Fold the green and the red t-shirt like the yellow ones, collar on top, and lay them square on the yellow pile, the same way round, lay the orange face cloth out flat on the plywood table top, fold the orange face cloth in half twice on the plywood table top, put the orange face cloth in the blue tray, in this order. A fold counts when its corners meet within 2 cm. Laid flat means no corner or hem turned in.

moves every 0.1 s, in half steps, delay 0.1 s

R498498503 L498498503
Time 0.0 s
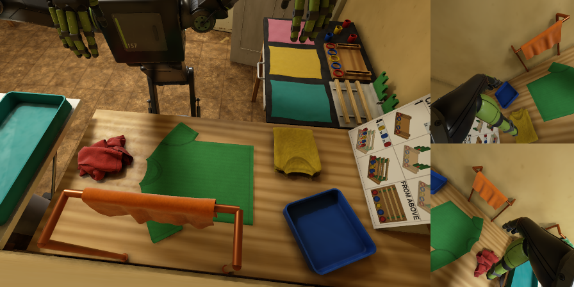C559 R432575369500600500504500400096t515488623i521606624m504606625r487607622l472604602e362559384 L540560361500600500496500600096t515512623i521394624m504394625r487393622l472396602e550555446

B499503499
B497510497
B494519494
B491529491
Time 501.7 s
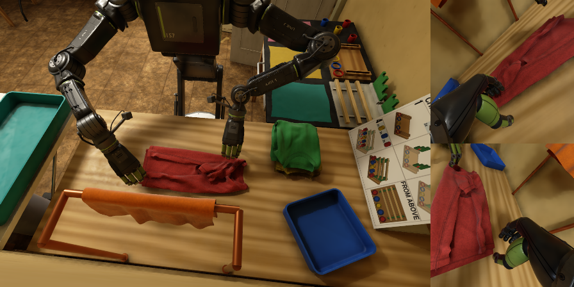C559 R431679329500600500573500432036t515522624i521572625m504572625r487573622l472575609e369629407 L514688359500600501520499598061t515492625i521415625m504415625r487415622l472412609e587609404

L503524492
L505528496
L503528500
L504524505
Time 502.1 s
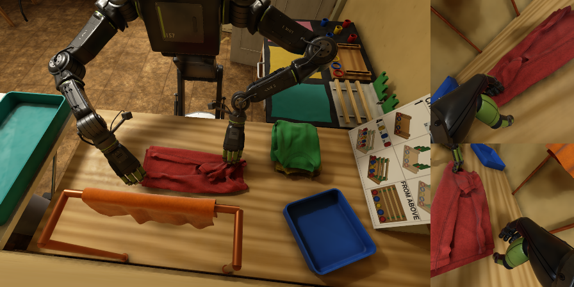C559 R431679329500600500573500432036t515522624i521572625m504572625r487573622l472575609e369629407 L515695357500600501520499598061t515492625i521415625m504415625r487415622l472412609e586612403

L503518510
L504512518e502500501
L505504528e505498506
L504498532
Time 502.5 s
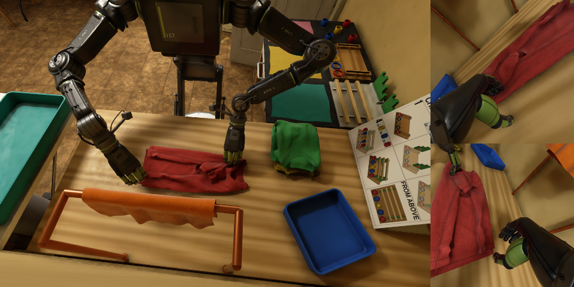C559 R431679329500600500573500432036t515522624i521572625m504572625r487573622l472575609e369629407 L516698360500600500520500598062t515492625i521415625m504415625r487415622l472412609e587613404

L503496530m501500500
L500486520500504500500
L497476508500506500500
L494470501501508498500
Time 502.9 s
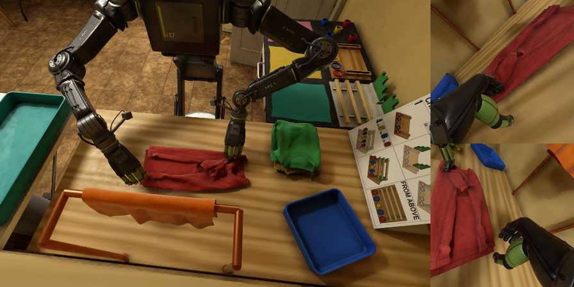C559 R431679329500600500573500432036t515522624i521572625m504572625r487573622l472575609e369629407 L517695364500600500522500598062t515492625i521415625m504415625r487415622l472412609e589612407

L493468500501508498500
L492466501500508500500
L493468503500508500500
L496476502500506500500
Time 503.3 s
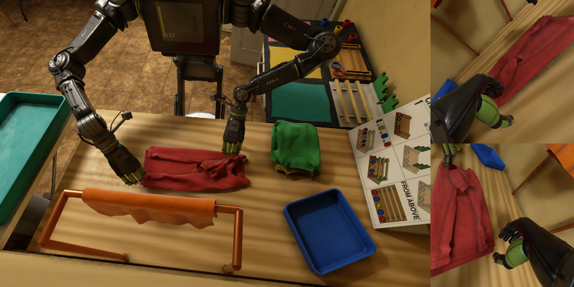C559 R431679329500600500573500432036t515522624i521572625m504572625r487573622l472575609e369629407 L515689364501600501528499596062t515492625i521415625m504415625r487415622l472412609e590609407

L496482502500504500500
hold
hold
hold
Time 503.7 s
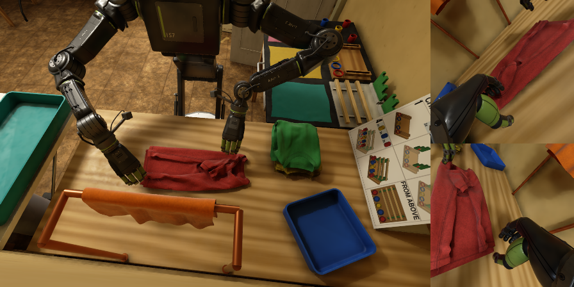C559 R431679329500600500573500432036t515522624i521572625m504572625r487573622l472575609e369629407 L515687364501600501530499596062t515492625i521415625m504415625r487415622l472412609e590608408

L503490490
L506482475499498502500
L509478460499494502500
L511480451500492500500e489484485
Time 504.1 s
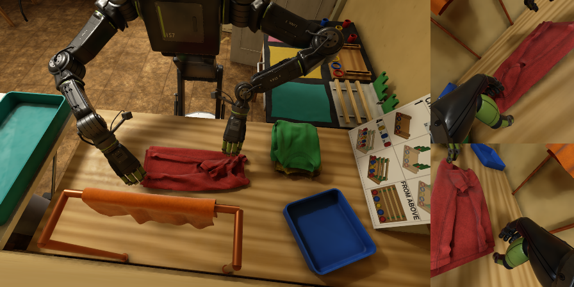C559 R431679329500600500573500432036t515522624i521572625m504572625r487573622l472575609e369629407 L516684359500600500528500596062t515492625i521415625m505415625r487415622l472412609e590606407

L511486444498492499500e484486478
L511494439498490499500e485488477
Re500500497 L510504441500488500500
L510514445500486500500
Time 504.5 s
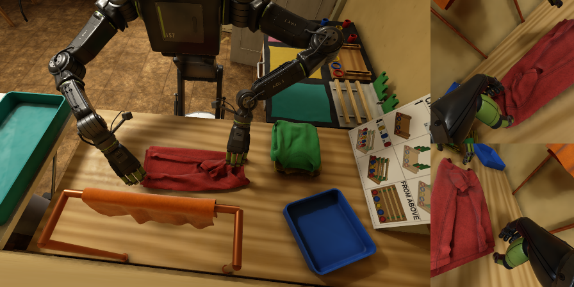C559 R431680329500600500573500432036t515522624i521572625m504572625r487573622l472575609e369629407 L519683346500600501520499598062t515492625i521415625m505415625r487415622l472412609e586604402

L505534462497488500500
L502552480497490500500
L500546493
L502532501500498500500
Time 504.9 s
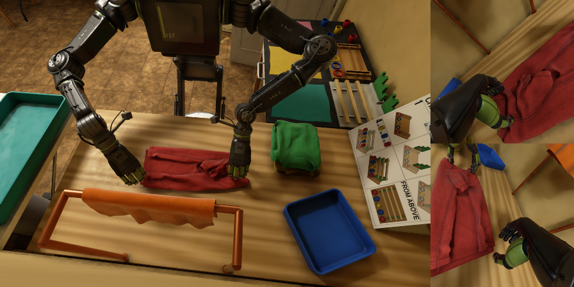C559 R431679329500600500573500432036t515522624i521572625m504572625r487573622l472575609e369629407 L519692339500600500513500599062t515492625i521415625m505415625r487415622l472412609e582609399

L500516503
hold
hold
hold
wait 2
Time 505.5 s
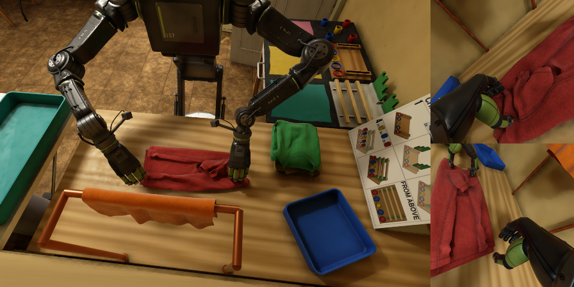C559 R431679329500600500573500432036t515522624i521572625m504572625r487573622l472575609e369628407 L519695339500600500513500599062t515492625i521415625m505415625r487415622l472412609e582610398

L500500503
hold
L499500502
L499500502
Lt500504500i500496500m499496500r500495500l501498500
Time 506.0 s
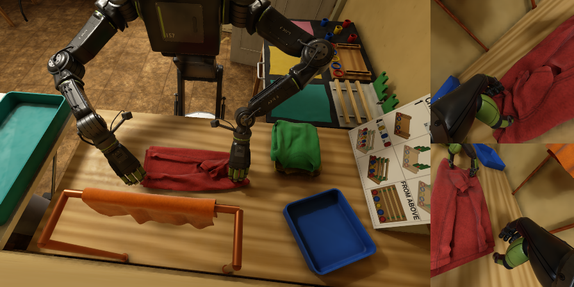C559 R431679329500600500573500432036t515522624i521572625m504572625r487573622l472575609e369629407 L520695339500600500513500599062t515492625i521415625m505415625r487415622l472412609e582611398

L499500502
Ll500498500
L499500502m500498500l499498499
L500500503t500505500i500495500m500495500r500496500l499495498
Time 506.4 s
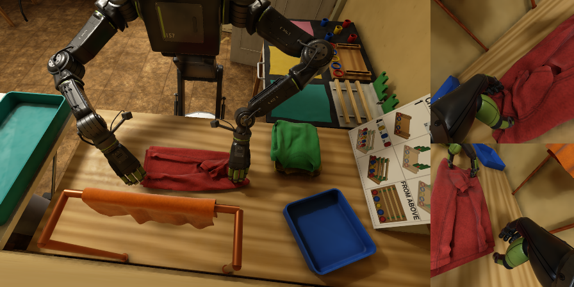C559 R431679329500600500573500432036t515522624i521572625m504572625r487573622l472575609e369629407 L519696339500600500513500599069t515495625i521411625m504411625r487410622l473411609e582611398

L500500503
Lm500496500
L499500502
Lt500505500i500495500m500495500r500495500l500493497
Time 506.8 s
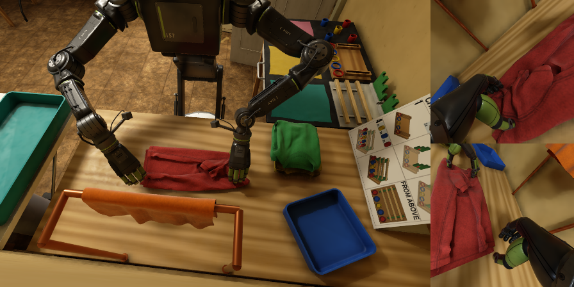C559 R431679329500600500573500432036t515522624i521572625m504572625r487573622l472575609e369629407 L520696339500600500513500599078t515500625i521407625m504406625r487406622l473408608e582611398

L499500502m500496500
L499500502
L499500502
L500500503t500504500i499496500m500495500r501496500l499496498
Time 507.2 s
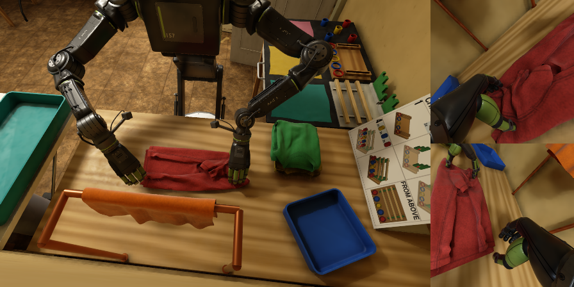C559 R431679329500600500573500432036t515522624i521572625m504572625r487573622l472575609e369629407 L519696339500600500513500599087t515505625i522402625m504402625r487402622l473402605e582611398

L500500503
L499500502
L499500502
L499500502t501504499i500496499m500496500r500495500l500497498
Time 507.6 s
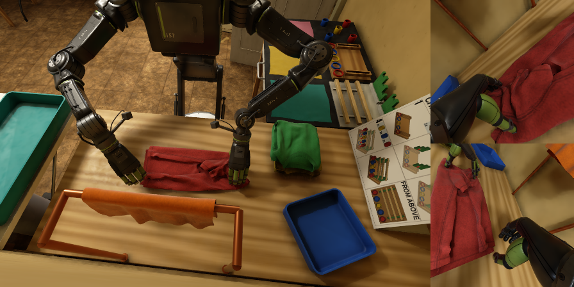C559 R431679329500600500573500432036t515522624i521572625m504572625r487573622l472575609e369629407 L519697340500600500513500599095t515508624i521398625m504398625r488398622l472398604e581612398

L500500503
L500500503
L499500502
L499500502
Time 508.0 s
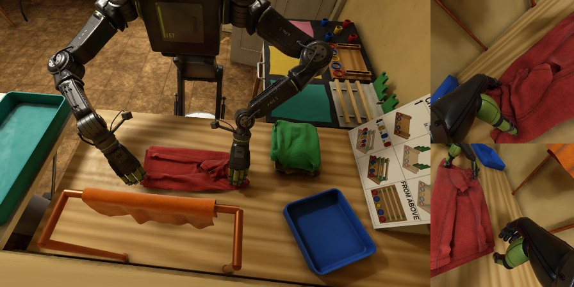C559 R431679329500600500573500432036t515522624i521572625m504572625r487573622l472575609e369629407 L520697340500600500513500599096t515511623i521396625m503394625r488393622l472398604e581612398

L499500502i501497499
Lt500501500m501499500
L499500502
hold
Li499500500
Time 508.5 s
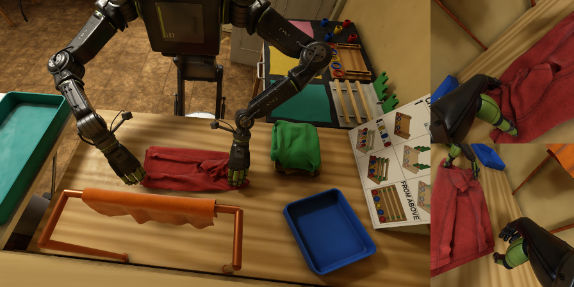C559 R431679329500600500573500432036t515522624i521572625m504572625r487573622l472575609e369629407 L519698340500600500513500599096t515512623i521393624m504394625r488393622l472398604e581612398

Li499501500m500499500
L500496503
L500486503
L499472502
L498456503
L494446505500502500500
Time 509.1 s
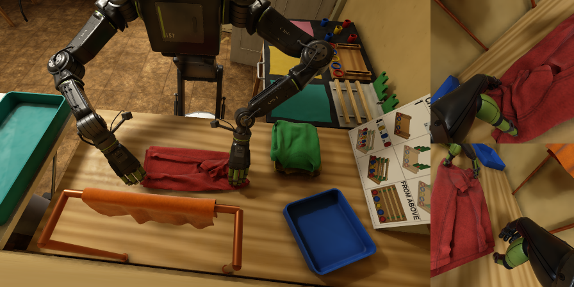C559 R431679329500600500573500432036t515522624i521572625m504572625r487573622l472575609e369629407 L519694340500600500513500599096t515512623i521394624m504393625r488393622l472398604e583610399

L485446507500510500500
L479452509500516500500
L471456513500522500500e498472496
L467462516500524500500
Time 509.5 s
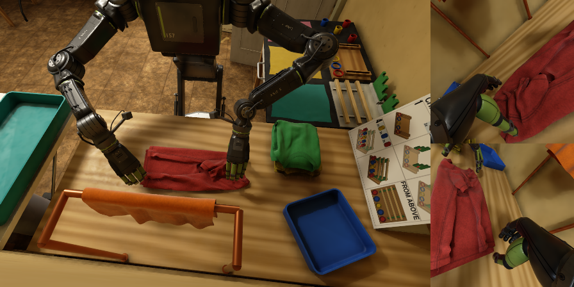C559 R431679329500600500573500432036t515522624i521572625m504572625r487573622l472575609e369629407 L516683341500600500521500598096t515512623i521394624m504393625r488393622l472398604e584604400

L470474515500520500500m500501500
L477484511500514500500
L488492506500508500500
L496496502
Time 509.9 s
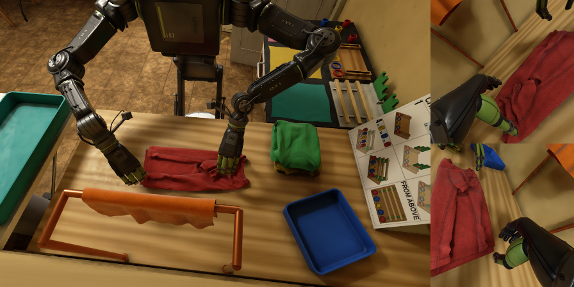C559 R431679329500600500573500432036t515522624i521572625m504572625r487573622l472575609e369628407 L510678343500600500534500594096t515512623i521394624m504394625r488393622l472398604e583602399

hold
hold
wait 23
L506502499500494500500t500493501i500506501m500505500r500505500l500502501
L512508497500488500500t500487501i500512501m500511500r500511500l500507503
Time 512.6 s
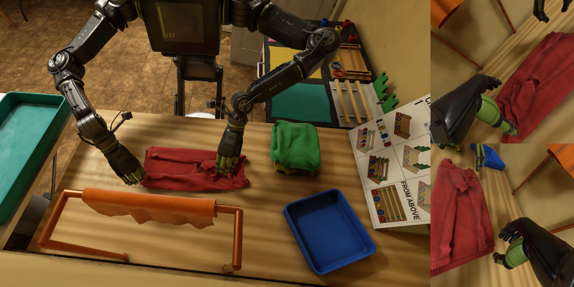C559 R431679329500600500573500432036t515522624i521572625m504572625r487573622l472575609e369628407 L510678343500600500534500594096t515512623i521394624m504394625r488393622l472398604e583602399

L519516494501484498500t500484501i500516501m500512500r500511500l500511505
L523522492500482500500t500487500i500514500m500512500r500511500l500511504
L521528491500482500500t500494500i500506500m500512500r500511500l500506502
L520534492500484500500t500494500i500505500m500505500r500510500l500503500
